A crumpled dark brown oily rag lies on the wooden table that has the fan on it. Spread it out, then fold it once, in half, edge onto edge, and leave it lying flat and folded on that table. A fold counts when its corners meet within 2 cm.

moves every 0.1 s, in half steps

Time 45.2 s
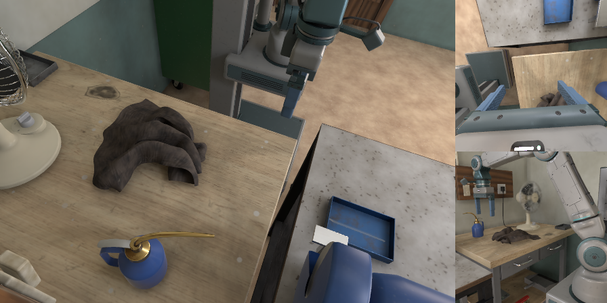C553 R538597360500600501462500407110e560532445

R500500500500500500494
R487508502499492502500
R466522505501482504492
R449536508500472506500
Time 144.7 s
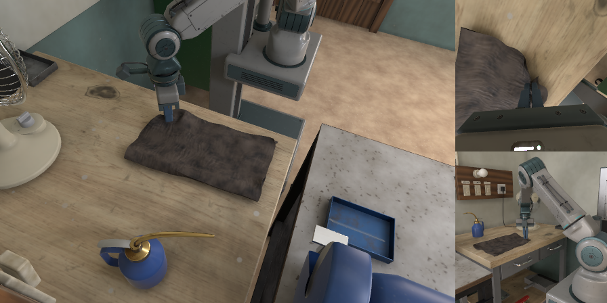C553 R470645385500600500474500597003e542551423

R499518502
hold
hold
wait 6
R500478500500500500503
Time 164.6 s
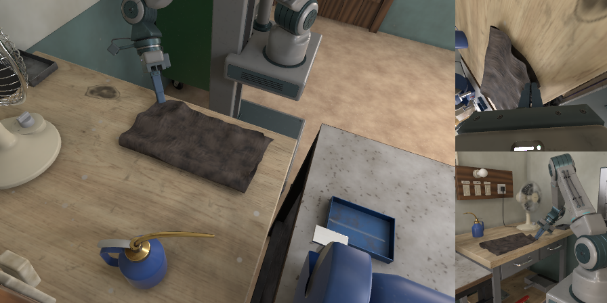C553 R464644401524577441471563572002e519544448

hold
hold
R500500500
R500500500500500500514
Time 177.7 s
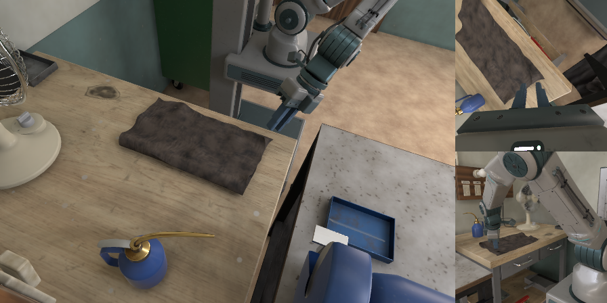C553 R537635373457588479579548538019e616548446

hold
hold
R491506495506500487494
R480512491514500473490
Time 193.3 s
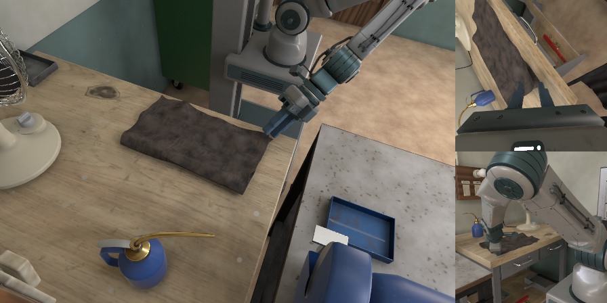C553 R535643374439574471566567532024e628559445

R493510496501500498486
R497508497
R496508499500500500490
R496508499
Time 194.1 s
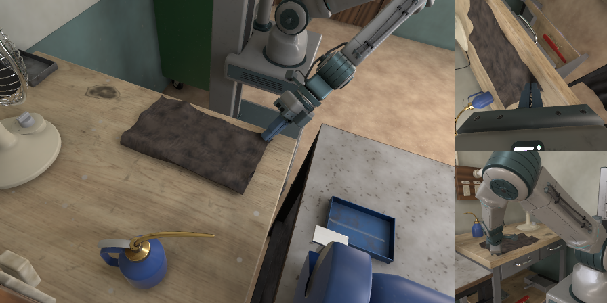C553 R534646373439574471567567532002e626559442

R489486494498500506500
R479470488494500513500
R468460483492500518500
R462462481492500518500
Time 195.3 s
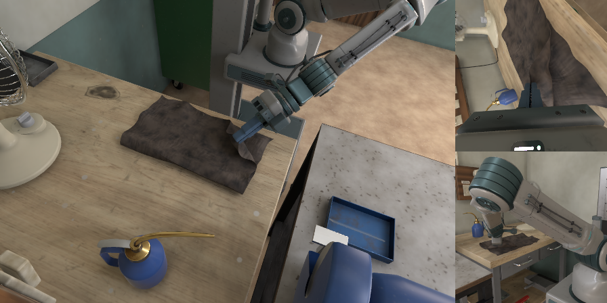C553 R514635363425556464551583524002e622566431

R500500500
hold
hold
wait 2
R520496509499500502500
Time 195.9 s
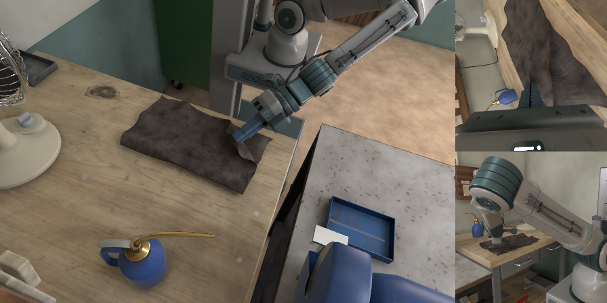C553 R514636363425556464551583524002e622566431

R540494520
R549496523501500498500
R543502521501500496500
R542510521502500494500
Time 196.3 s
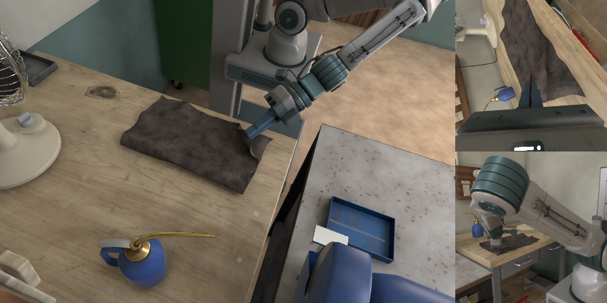C553 R522635367426557464551582525002e630567438

R542514519504500495500
R535518516504500493500
R528518512504500493500
R521518512503500492500
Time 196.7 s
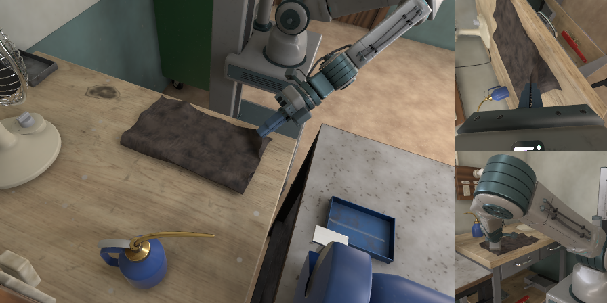C553 R530638370429561465555579527002e633568443

R520518509503500492500
R520520509505500491500
R518518508505500491500
R511512506
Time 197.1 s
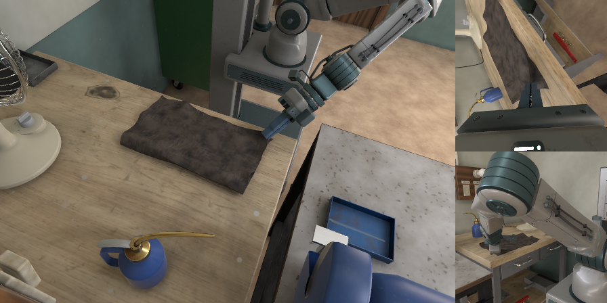C553 R534642372432566467559575529002e633566444

hold
hold
hold
R503500499
R504500499
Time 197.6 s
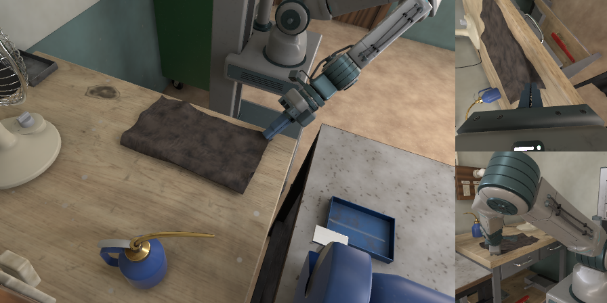C553 R534643372433567467560575529002e633566444

R504500499
hold
hold
R500500500500500500514
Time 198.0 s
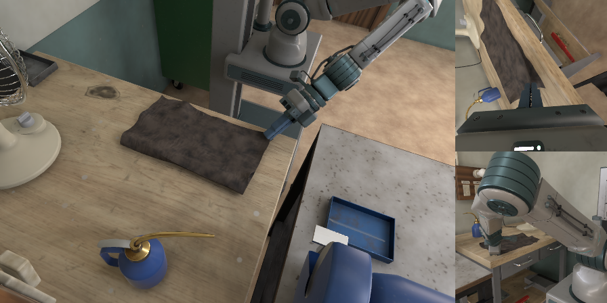C553 R535643372433567467560575529002e633566445

hold
hold
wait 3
R505496504500500500503
R516488508
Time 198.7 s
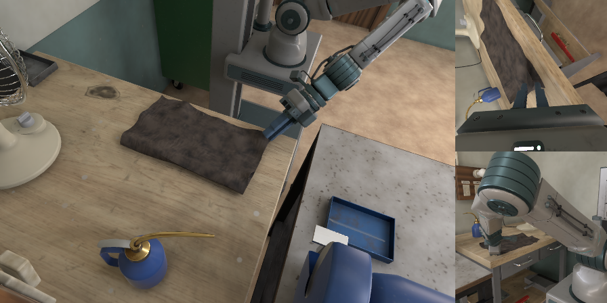C553 R535643372433567467560575529017e634566445

R523482512501500496505
R524478510506500489500
R516476508509500480504
R511476504514500471500
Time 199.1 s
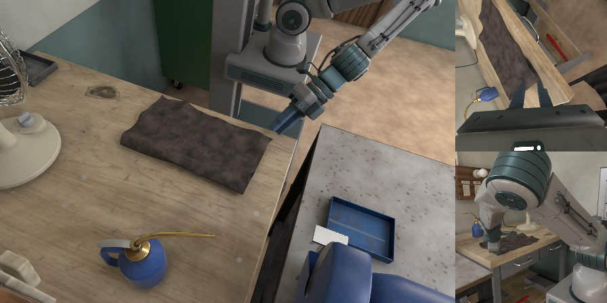C553 R540639375438572470565569532026e633562450

R507476504516502467504e430428501
R508474503518500466500e427434498
R507478504514500473500
R504488501507500486500
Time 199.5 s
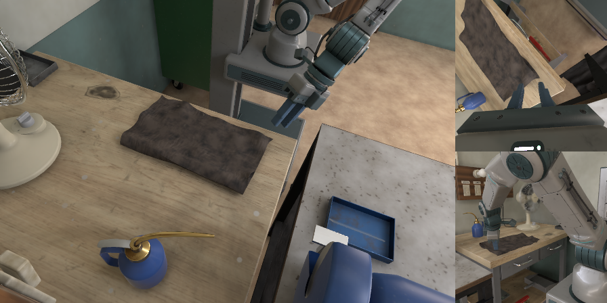C553 R541634375456587479578549538030e620549450

hold
hold
hold
R488488504506500489508
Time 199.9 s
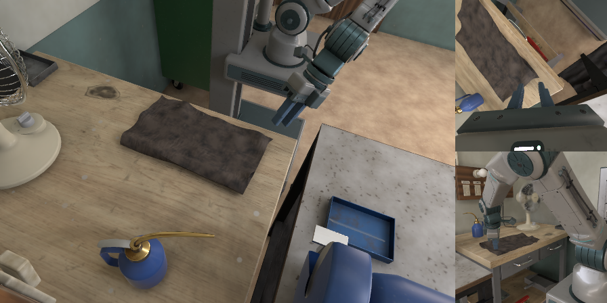C553 R541633376458588480580547539030e619548450

R476472509512500477516
R465460509516500467500
R465460509516500467508
R465460509516500467500
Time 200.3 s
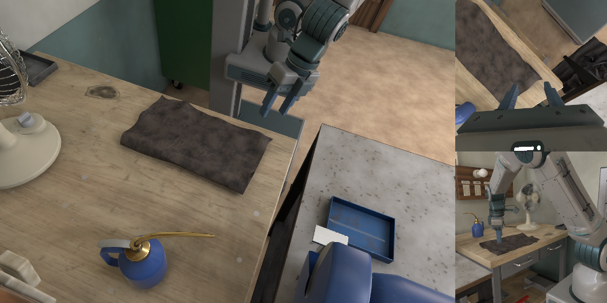C553 R535626377478597490587524542054e604540447

R467460510516500467506
R470462509515500469500
R474468508512500472500
R485480506508500484500
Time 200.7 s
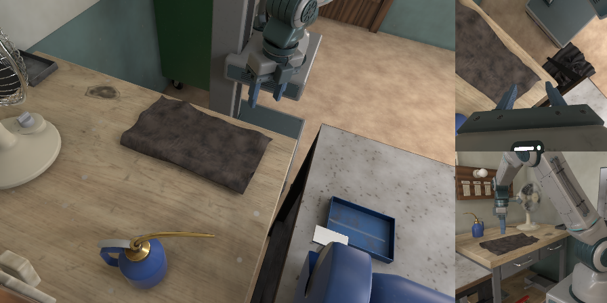C553 R529618379499600499590501544060e589537442

R495492502
hold
hold
R481504506502488507500
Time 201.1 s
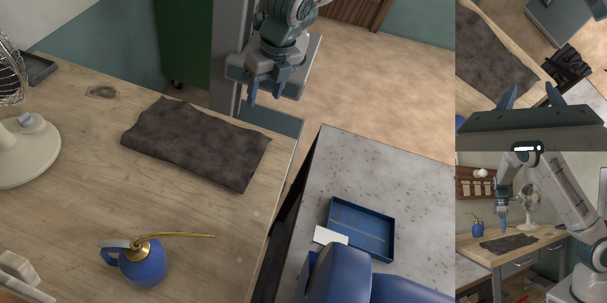C553 R528618379499600500590501544060e588538441

R466508512506476515500
R457510515506470519500
R457510515505468521497
R454510516507468522500
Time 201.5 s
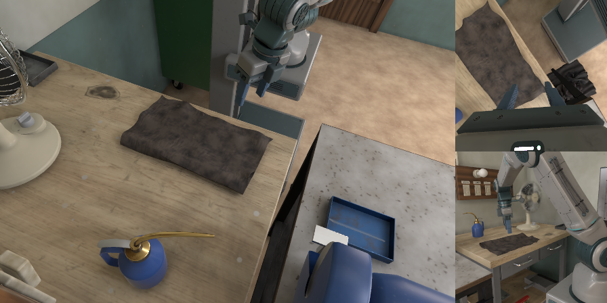C553 R520620383486599503577509563057e588538441

R454510516507468522500
R454510516507468522500
R456510517505468521500
R454510516505468521500
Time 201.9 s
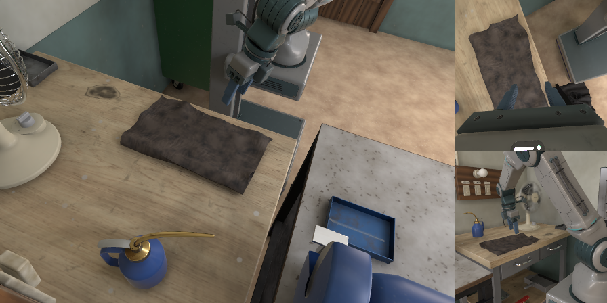C553 R510622386470595502559516579057e588537441

R454510516507468522500
R454510516507470522500
R457510515507470522497
R456510517505468521500
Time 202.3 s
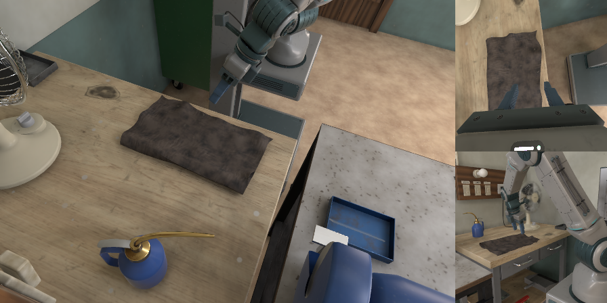C553 R501624389456590499537519591054e588537442

R456510517505468521500
R454510516507468522500
R454510516507468522500
R454508516507468522500
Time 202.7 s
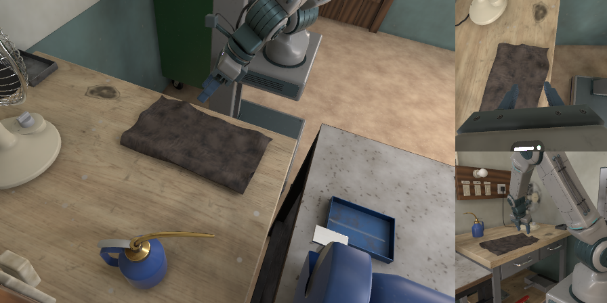C553 R491627392444583491512518598054e586536443

R454508516505468521500
R454510516505468521500
R456510517505468521497
R456510517507470522500
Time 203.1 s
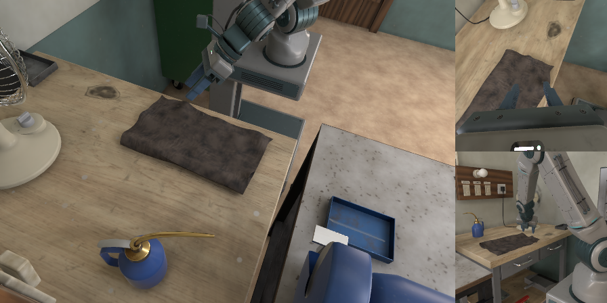C553 R482629396436574481486514598051e583535444

R456510517507470522500
R454510516507468522500
R454510516505468521500
R455512514505468521500
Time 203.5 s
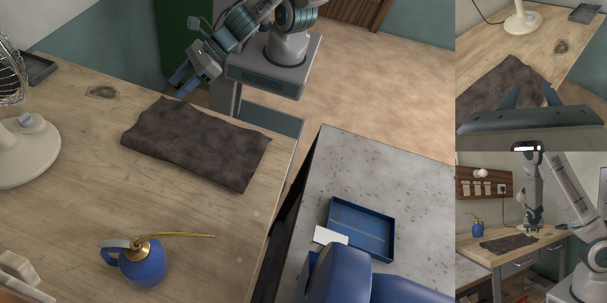C553 R472631399431565469463505593051e576535441

R457516513504470520500
R458522511500472519500
R459526507494474517500
R463528504490476516500
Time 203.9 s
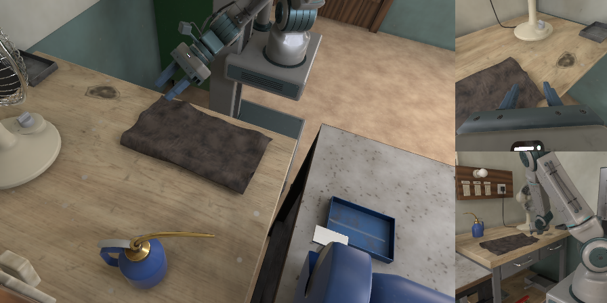C553 R464636401430555454445500584051e566538435

R467526503489480513500e449540446
R480516502493486508500e468528464
R494506500e486512485
Re498500499
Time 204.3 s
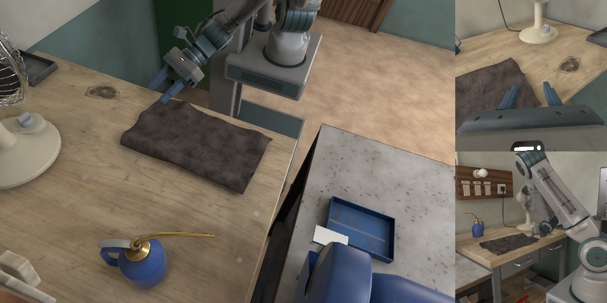C553 R460638401432550446438500579051e559543428

hold
R500500500499500497497
R503500503497500484497
R504502508495500471500
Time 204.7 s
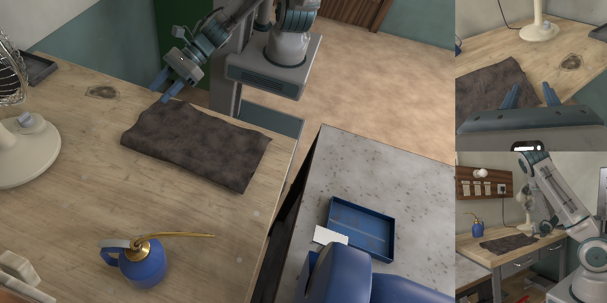C553 R461639401435554446439505579048e557541430

R503498510496498463500
R503498510496496463500
R503496510494496462500
R505498510494498462497
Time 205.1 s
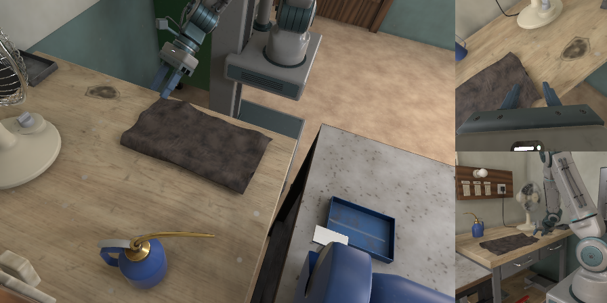C553 R461638403453567442441525577045e547534446

R503498510495498460500
R503500510497496461500
R505502510497496461500
R507502511495498460497
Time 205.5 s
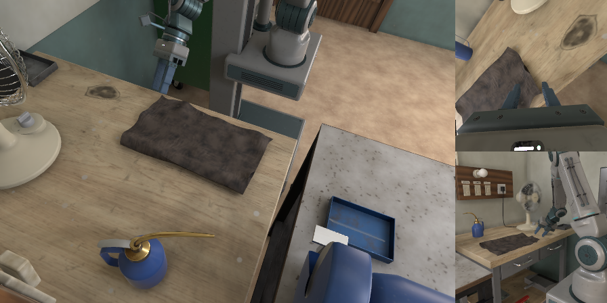C553 R462638405473575439449542575042e540533453

R506502508495498460500
R503502510494498462500
R504502508494498462500
R504504508496498463500
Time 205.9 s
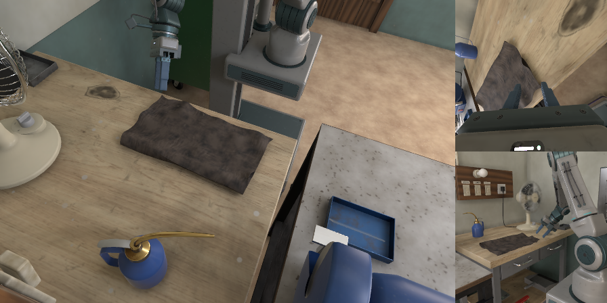C553 R463638407495577436462558572042e534536450

R504508508496496463500
R504512506498498463500
R503520503498498468500
R503524499501498473500
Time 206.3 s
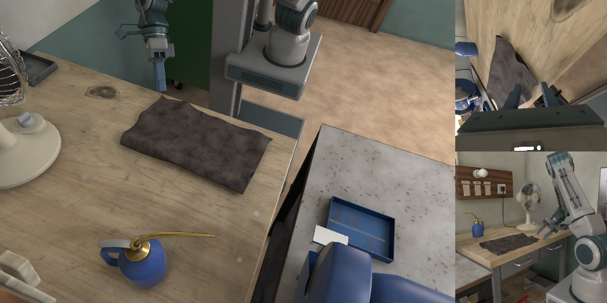C553 R464642408514575435476566571042e525542446

R500518500501500484500
R500506500
R502502501500500500500
hold
R500504500
R501506498
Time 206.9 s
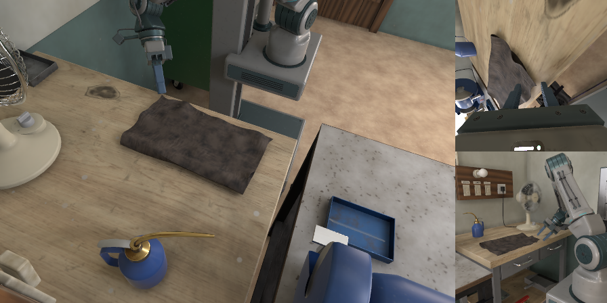C553 R463643408518574435480567571041e521545444

R499510496
R501510490
R503510484
R505510479
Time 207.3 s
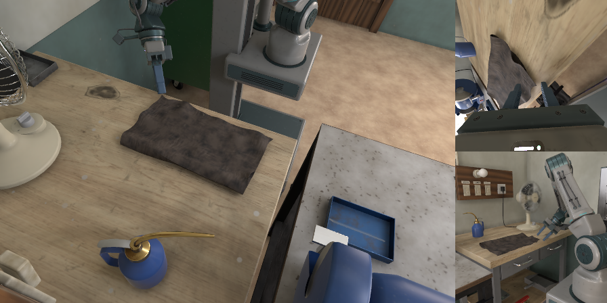C553 R463643408518575436480566572042e522545444

R507510475498500499495
R508508471
R507504475497498501491
R505500480
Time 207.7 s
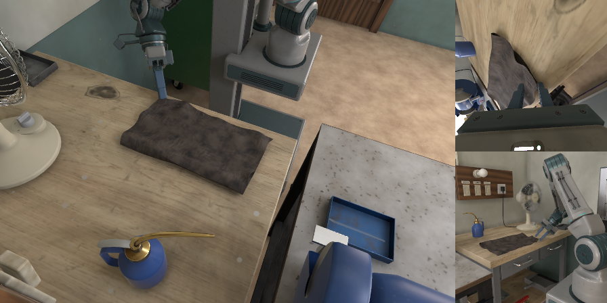C553 R465644403518575436480566572028e523545443

R501494492497500501491
R500498500
R499502504500500500490
R497506508
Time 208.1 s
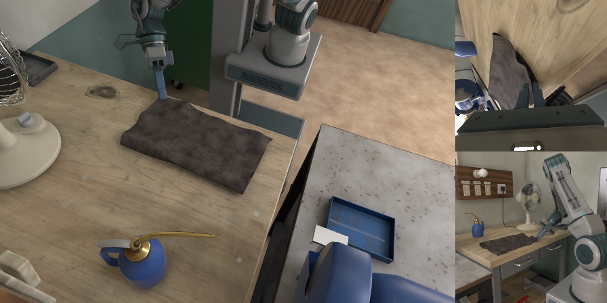C553 R465644403518574436480567572008e523545443

R497506508500500500492
R497508509
R497508509
R497508509
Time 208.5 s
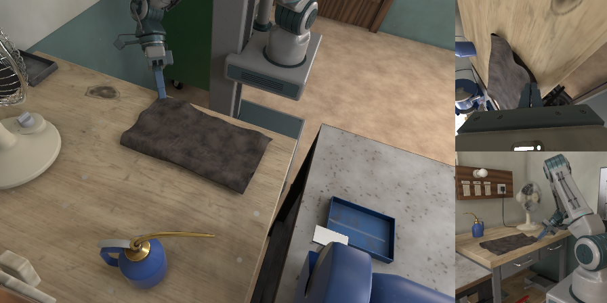C553 R464645405518574435479567571002e521545443

R499508508
R500508506
R499506502
R501498498496500499500
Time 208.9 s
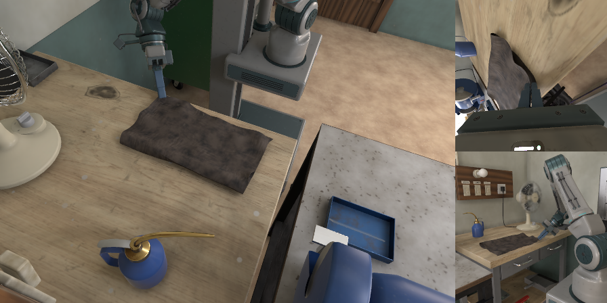C553 R464645405518573434479568570002e521546443

R502490494492500497500
R503486491489500496500
R504482489489500496500
R500488494491500497500
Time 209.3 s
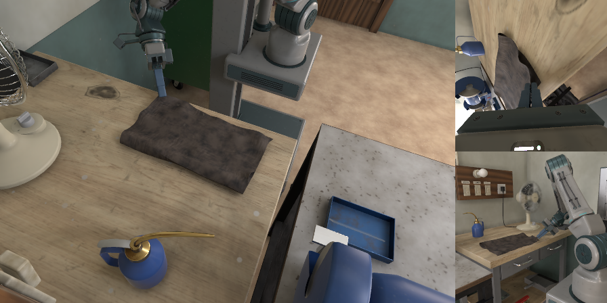C553 R464642404520568429481574565002e520546444

R499494497
hold
hold
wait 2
R504488489494500498500
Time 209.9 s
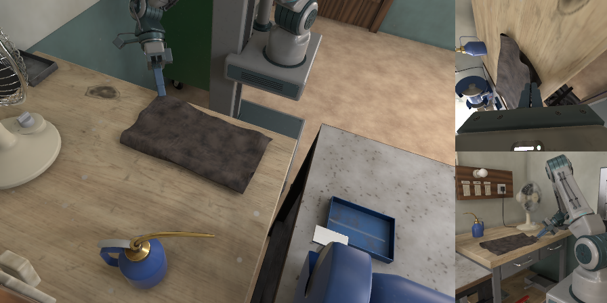C553 R464642404520567428482575564002e519546445

R508476475486500497500
R512472466484500497500
R511476462485500495500
R513480456487500495500
